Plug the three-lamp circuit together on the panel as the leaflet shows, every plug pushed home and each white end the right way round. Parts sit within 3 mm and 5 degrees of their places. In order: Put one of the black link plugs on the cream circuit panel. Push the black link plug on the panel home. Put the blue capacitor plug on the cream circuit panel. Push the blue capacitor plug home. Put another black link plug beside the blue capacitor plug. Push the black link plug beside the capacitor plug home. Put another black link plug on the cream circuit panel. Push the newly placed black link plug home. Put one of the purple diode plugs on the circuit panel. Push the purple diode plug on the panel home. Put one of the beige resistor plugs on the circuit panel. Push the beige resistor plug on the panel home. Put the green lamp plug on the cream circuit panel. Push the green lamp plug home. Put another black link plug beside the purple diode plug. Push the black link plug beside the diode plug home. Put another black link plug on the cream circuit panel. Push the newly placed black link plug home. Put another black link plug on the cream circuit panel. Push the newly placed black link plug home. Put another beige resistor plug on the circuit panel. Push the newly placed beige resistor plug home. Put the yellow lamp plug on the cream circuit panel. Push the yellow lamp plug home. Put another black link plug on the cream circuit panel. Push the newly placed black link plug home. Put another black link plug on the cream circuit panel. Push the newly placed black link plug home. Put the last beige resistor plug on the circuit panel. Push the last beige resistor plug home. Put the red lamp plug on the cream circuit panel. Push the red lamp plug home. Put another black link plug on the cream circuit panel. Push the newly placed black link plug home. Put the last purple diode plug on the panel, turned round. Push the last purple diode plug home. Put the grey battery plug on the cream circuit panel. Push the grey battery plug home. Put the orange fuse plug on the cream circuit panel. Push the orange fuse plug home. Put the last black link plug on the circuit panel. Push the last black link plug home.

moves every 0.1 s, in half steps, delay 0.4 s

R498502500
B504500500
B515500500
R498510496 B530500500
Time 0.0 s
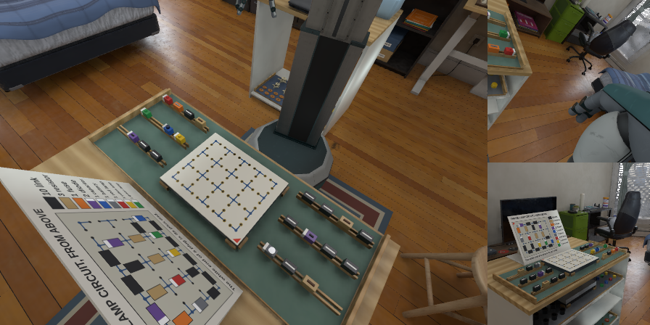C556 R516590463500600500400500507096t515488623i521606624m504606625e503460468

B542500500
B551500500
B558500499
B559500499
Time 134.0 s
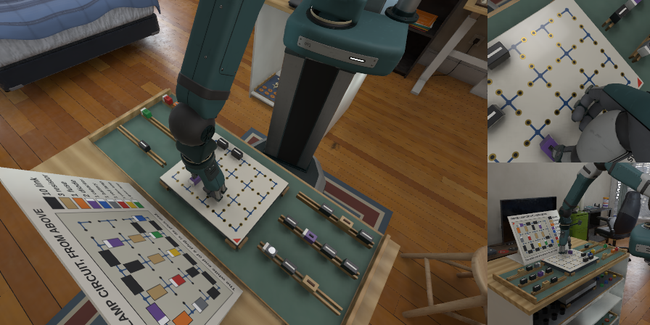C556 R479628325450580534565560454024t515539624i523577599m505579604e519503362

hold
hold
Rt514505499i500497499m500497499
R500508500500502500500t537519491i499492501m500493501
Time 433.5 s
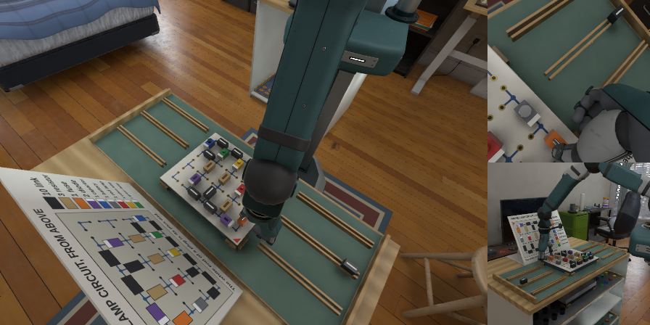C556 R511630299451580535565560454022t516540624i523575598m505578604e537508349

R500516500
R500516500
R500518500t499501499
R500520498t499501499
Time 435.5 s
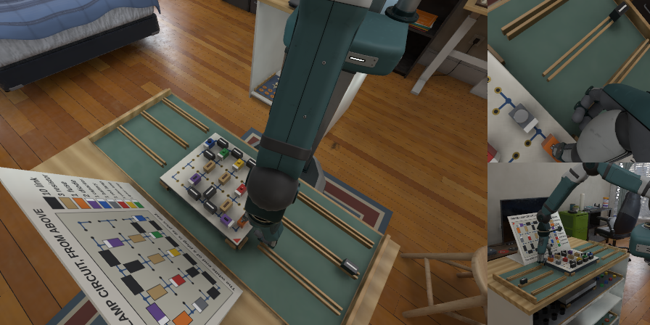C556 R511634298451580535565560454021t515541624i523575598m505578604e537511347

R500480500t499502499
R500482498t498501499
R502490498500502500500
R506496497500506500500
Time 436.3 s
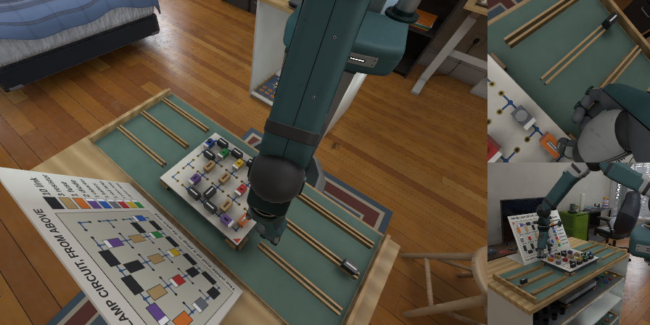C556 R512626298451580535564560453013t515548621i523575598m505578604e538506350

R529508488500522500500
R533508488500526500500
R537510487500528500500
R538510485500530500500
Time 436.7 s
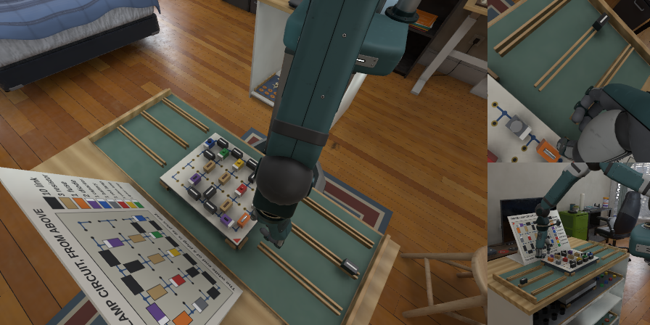C556 R515625297454580540560560447013t515548621i523575598m505578604e540506349

R540508483500532500500
R540508483500532500500
R542508485500532500500
R542508485500534500500
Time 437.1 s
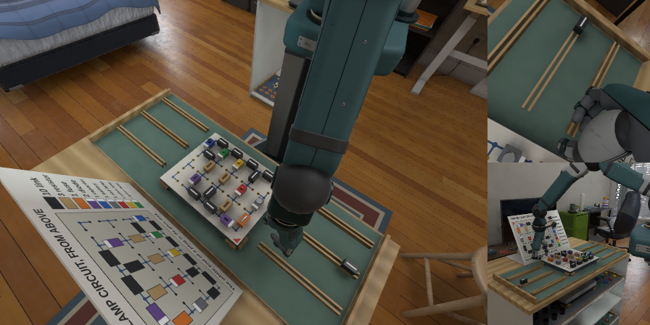C556 R523626294463580548548560436013t515548621i523575598m505578604e544507347

R542508485500534500500
R541508487500532500500
R541508487500532500500
R541508487500532500500
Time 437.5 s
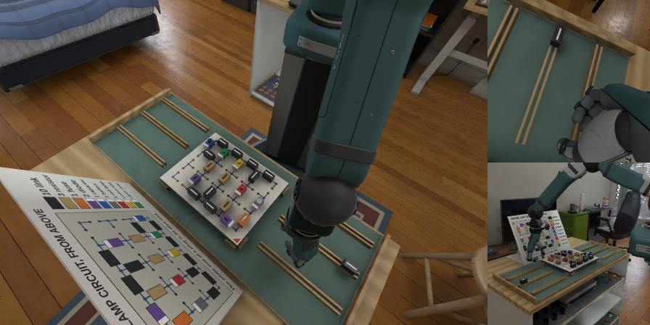C556 R533626291477580556531561427013t515548621i523575598m505578604e548508345

R541508487498532500500
R541508487498534500500
R540508485500534500500
R542508485500532500500
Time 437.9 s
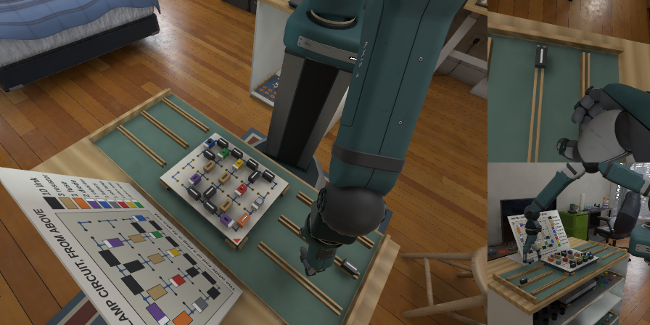C556 R544626288493579560509561421013t515548621i523575598m505578604e552509344

R540508485500532500500
R540508485500532500500
R539508487500532500500
R537508487500530500500
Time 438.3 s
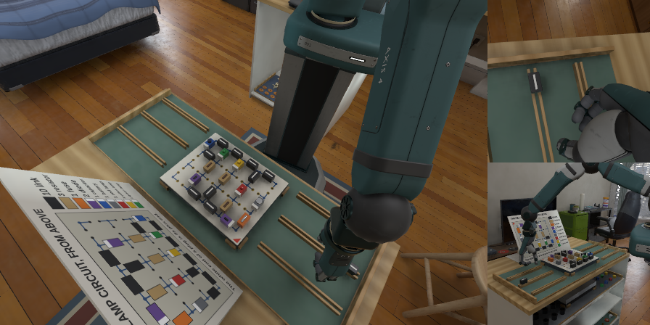C556 R553626285507580560491560421013t515548621i523575598m505578604e556510343

R533508490500526500500
R529508492500524500500
R527508493500522500500
R523508493500518500500
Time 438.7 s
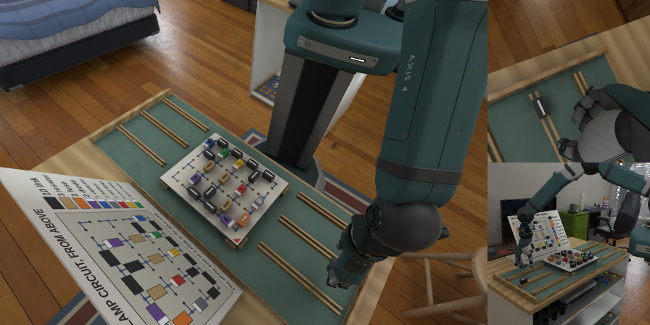C556 R562626281521580557472561426013t515548621i523575598m505578604e560511342

R517510494500514500500
R513512494498510500500
R509516495498506500500
R506524497500504500500
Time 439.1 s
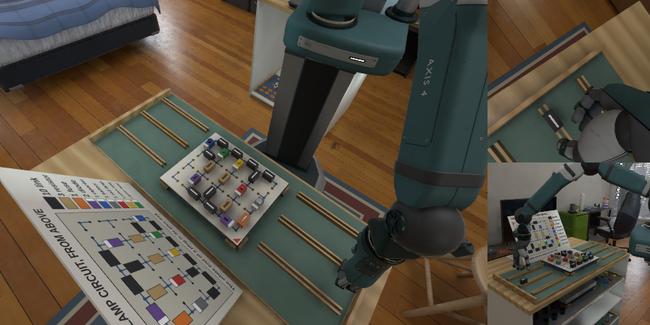C556 R570626279532579552458561433013t515548621i523575598m505578604e563511342

R502530498
R500534500
R500532500
R500530502
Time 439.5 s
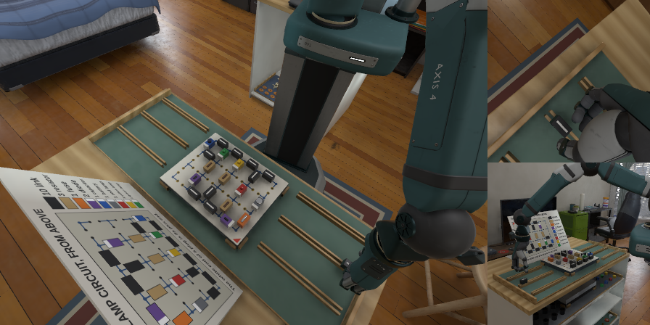C556 R572627278535580549454560435013t515548621i523575598m505578604e564513341

R500522502
R500514500
hold
hold
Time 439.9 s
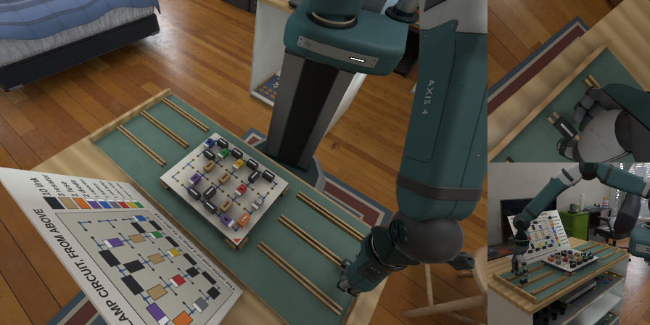C556 R572633278535580549454561435013t515548621i523575598m505578604e564517340

hold
Rt500495501
Rt501493502
Rt501493502
Rt501493502
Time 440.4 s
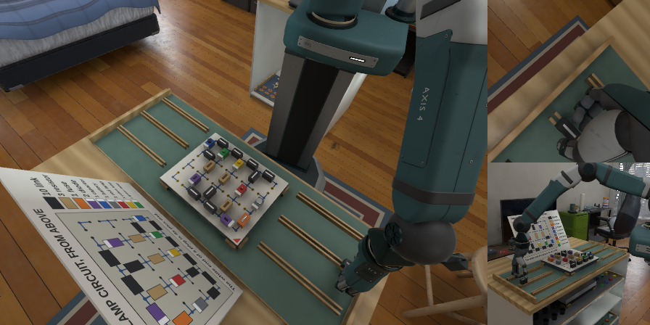C556 R572634278535580549454560435013t515548621i523575598m505578604e564517340

Rt500493502
hold
hold
hold
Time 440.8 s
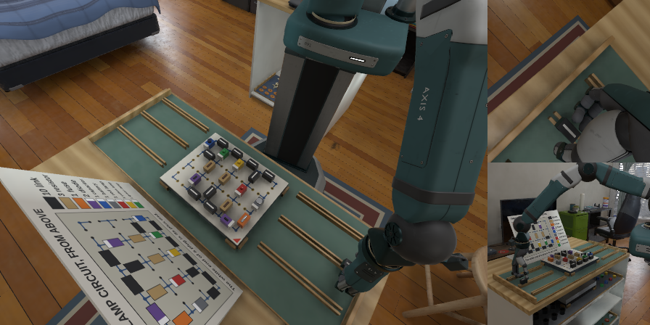C556 R572634278535580549454560435021t516541623i523575598m505578604e564517340

hold
R498510500
R498512500
R498516500
R498520500
R498524500
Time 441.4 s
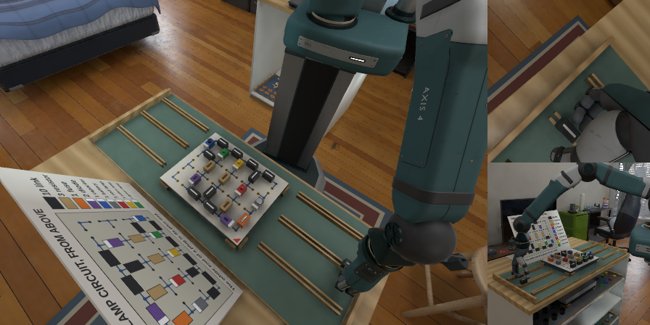C556 R572634278535580549454560435026t515536625i523575598m505578604e564517340

R500524500
R500522500
R500518500
R500514502
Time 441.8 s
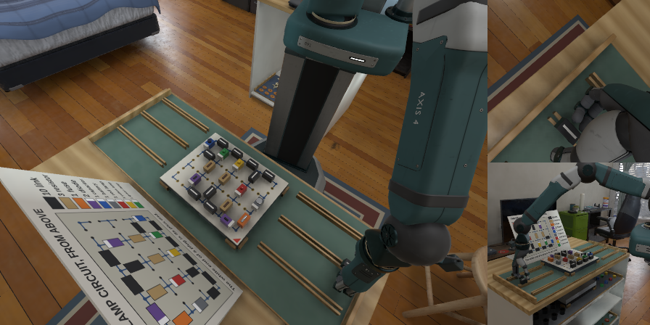C556 R572637278535580549454560435026t515536625i523575598m505578604e564519339

R502510502
R502508502
hold
hold
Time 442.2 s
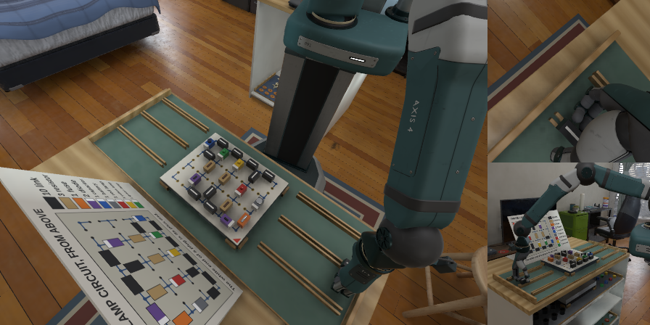C556 R572639278535580549454560435026t515536625i523575598m505578604e564521338

R500508500t501508498
Rt501510497
Rt501510497
Rt502510496
Rt502509496
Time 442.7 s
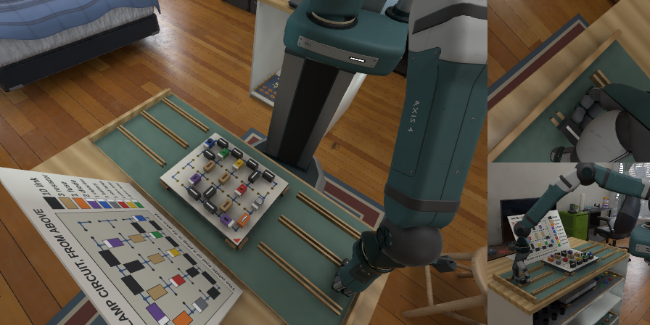C556 R572639278535580549454560435025t515537624i523575598m505578604e564521338

Rt502509496
Rt502509495
Rt502509495
Rm500499500
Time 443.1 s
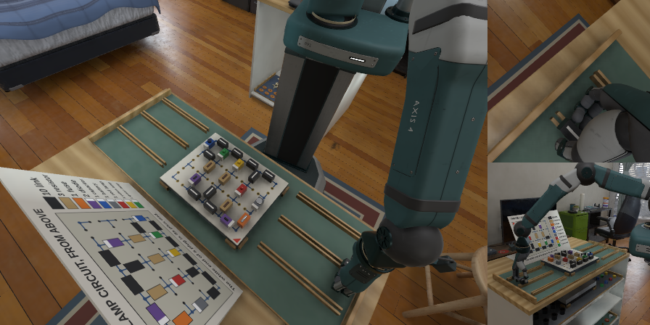C556 R572639278535580549454560435012t517550620i523576598m505578604e564521338

hold
hold
hold
hold
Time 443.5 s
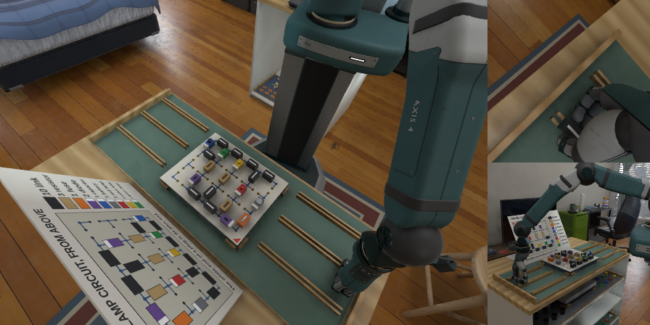C556 R572639278535580549454560435011t518551619i523576598m505579604e564521338

R500504500
R498500500
R500496500
R500492500
R500486500
R500482502
R500482502
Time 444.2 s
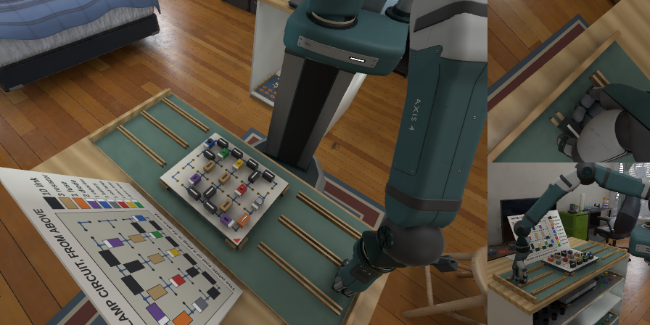C556 R572638278535580549454560435011t518552619i523577598m505579604e564520339

R498480502500498500500
R494478503500496500500
R493480505500494500500
R489482509500490500500
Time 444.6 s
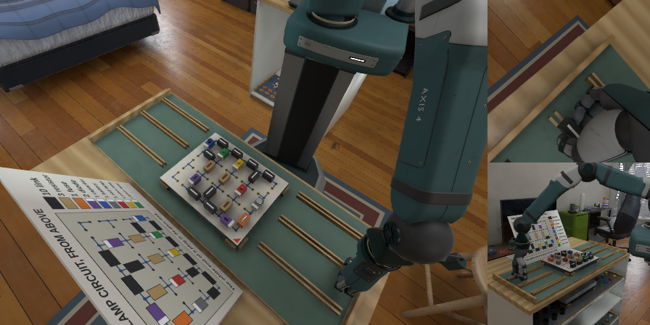C556 R572633278535580549454560435011t518552619i523577598m505579604e564516340

R486488514502486500500
R480492519502482500500
R477496523500480500500
R473500528500476500500
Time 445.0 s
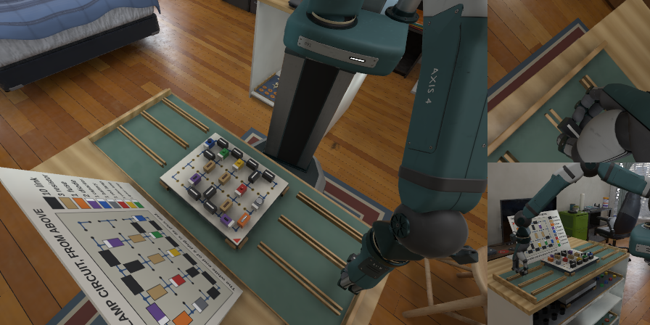C556 R570626279532580551457560433011t518552619i523577598m505579604e563511342

R471504530500472500500
R470506530500470500500
R466508533502470500500
R466506533500468500500
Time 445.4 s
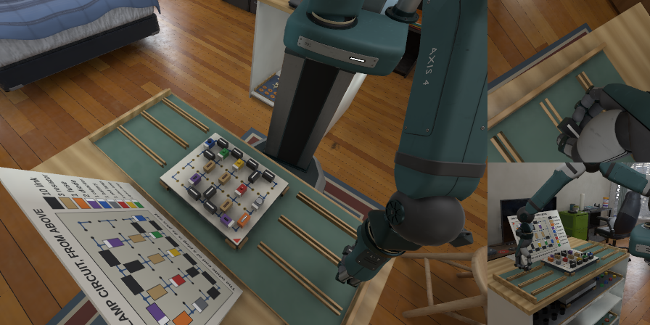C556 R565624285524580555468560427011t518552619i523577598m505579604e561507345

R466506534500468500500
R466508534502468500500
R464508535502468500500
R464508535500468500500
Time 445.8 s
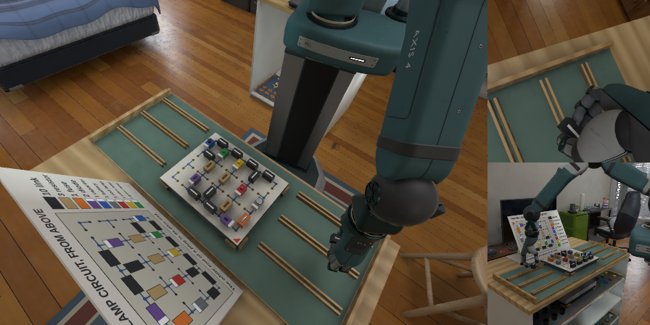C556 R558624291512580559484560422011t518552619i523577598m505579604e558503347

R464506535500468500500
R464506537500466500500
R462508537500466500500
R464506537500468500500
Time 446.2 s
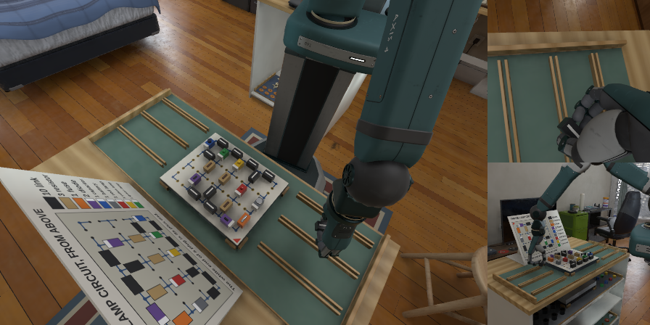C556 R550624299497579561503561421011t518552619i523577598m505579604e554499350

R466508536502468500500
R468508536502468500500
R466508536500468500500
R466508536500470500500
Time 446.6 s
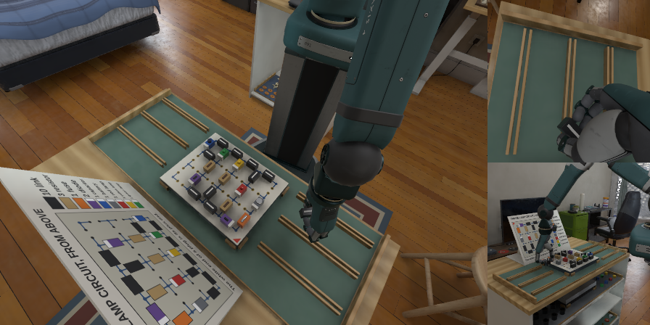C556 R541623307482580557523560424011t518552619i523577598m505579604e550496353

R466508534500470500500
R470508530500472500500
R473508530502476500500
R479508525502480500500
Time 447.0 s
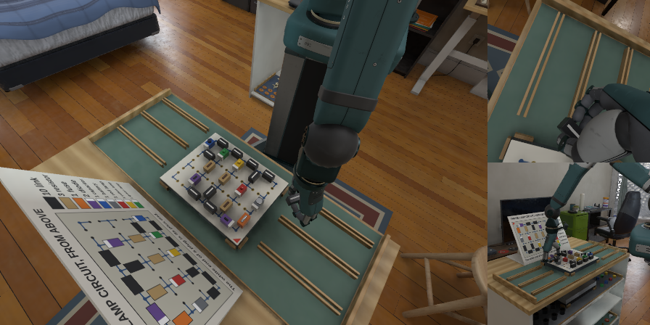C556 R534623315468580552541561432011t518552619i523577598m505579604e547493356

R482510518500482500500
R486510514500486500500
R489510509500490500500
R493516507500494500500
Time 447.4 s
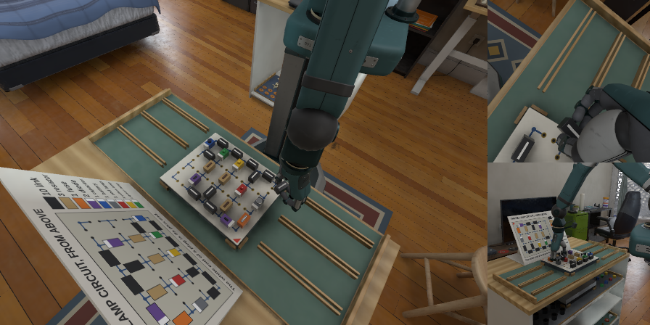C556 R526623322458580544555561443011t518552619i523577598m505579604e544491358

R495524505500496500500
R496532502
R498534502
R500534502
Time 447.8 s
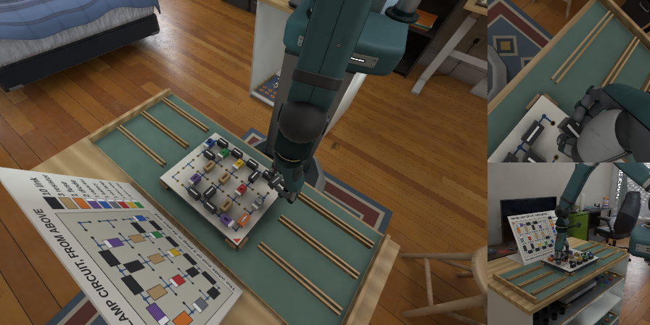C556 R524624324455580540560560447011t518552619i523577598m505579604e542491359

R500528500
R500522500
R500514500
hold
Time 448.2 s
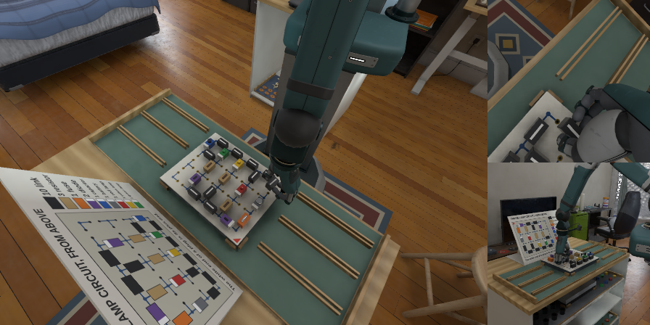C556 R523629325454580540560561448011t518552619i523577598m505579604e541495356

hold
R502508500500492500500
R502510500500486500500
R502510500500486500500
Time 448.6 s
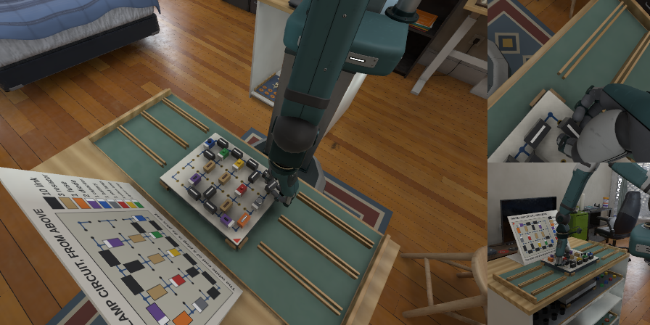C556 R523632325454580540560561448011t518552619i523577598m505579604e541496355

R502512502500488500500
R502514502
R500514500500498500500
R500514500
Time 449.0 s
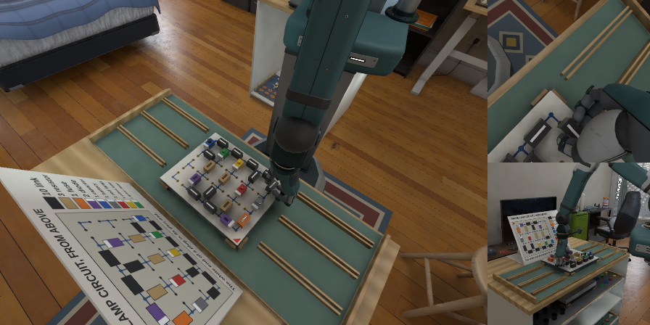C556 R523632324451580536564561453011t518552619i523577598m505579604e541496355

R500514502
R500514502
hold
R498512500
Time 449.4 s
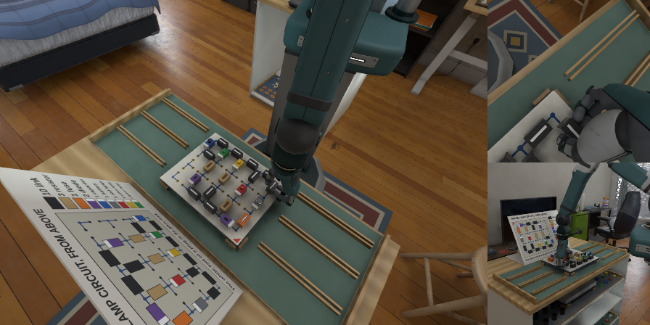C556 R523634324450580534566561455011t518552619i523577598m505579604e541497354

hold
hold
R500510500
hold
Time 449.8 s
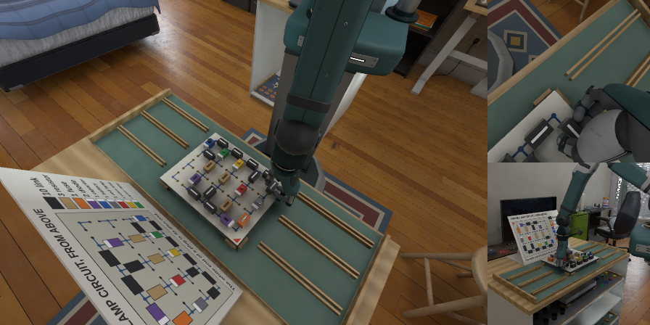C556 R523634325450580534566561455011t518552619i523577598m505578604e541497354

hold
Rt498490504i500499500m500499500
Ri500499500m500499500
Rt498490504i500501500m500501500
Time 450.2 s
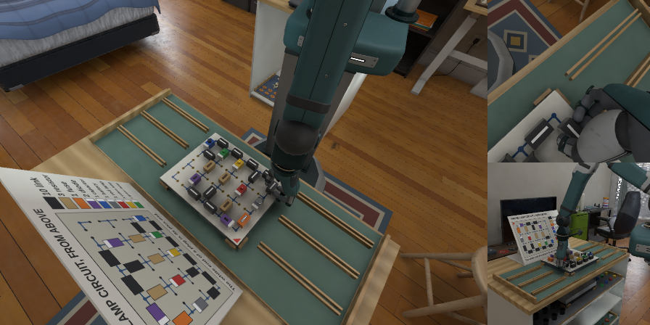C556 R523634325450580534566561455011t518552619i523577598m505578603e541497354

Rt498490503i500501500m500501500
Rt499495502
Rt500500501
Rt500503499
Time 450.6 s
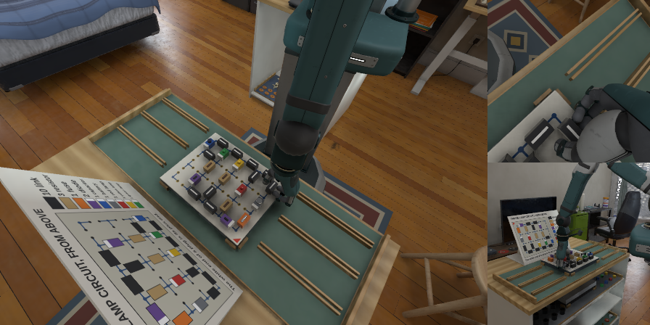C556 R523635325450580534566561455019t516543623i523576598m505578604e541498354

hold
Rt500502499
Rt500502500
hold
hold
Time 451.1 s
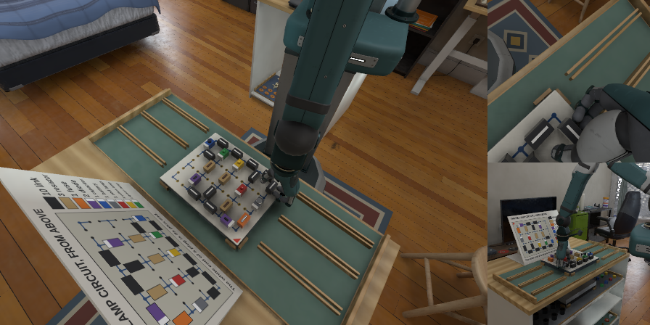C556 R523634325450580534566561455021t516541623i523577598m505579604e541498354

R500506500t500499500
R500504500
R500498500
R500494498
R504492498
R509494495
R517500490
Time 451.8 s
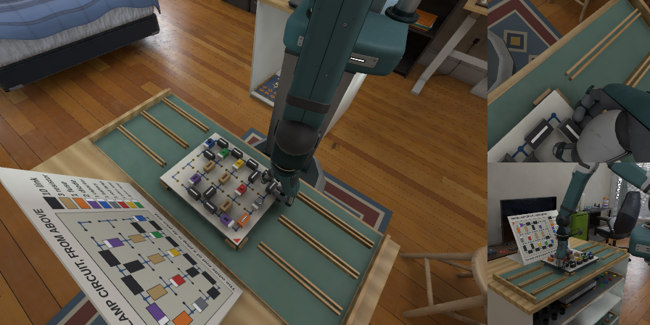C556 R523634325450580534566560455021t516541623i523577598m505579604e541497355

R520506485t500501500
R518508486
R515508490
R509510495
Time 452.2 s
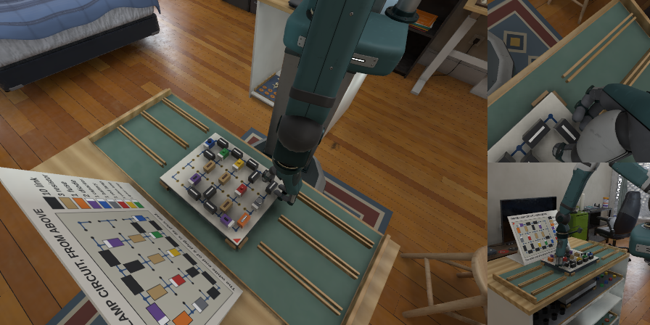C556 R525631324450580534566560455022t516541623i523577598m505579604e543495355

R504510498
R502512500
R500514500
R500516500
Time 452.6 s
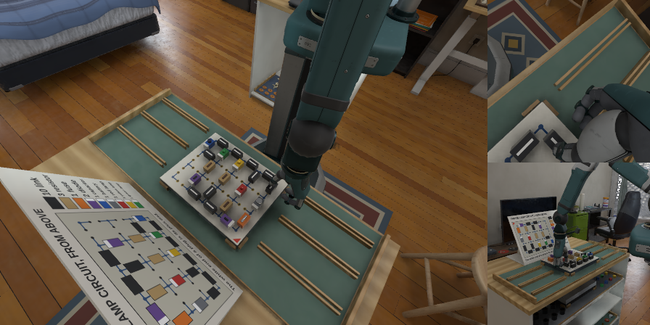C556 R529631321450580534566561455021t516542623i523577598m505579604e545496354

R500518500
R500518500t500501499
R498518500t500503499
R498520500t501505498
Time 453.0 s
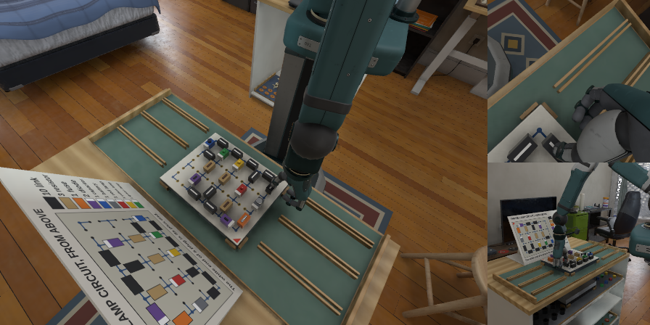C556 R529632321450580534566561455021t516541624i523577598m505579604e545496353

R498520500t502508498
R500520500t503510497
R498520500t504512496
R498518500
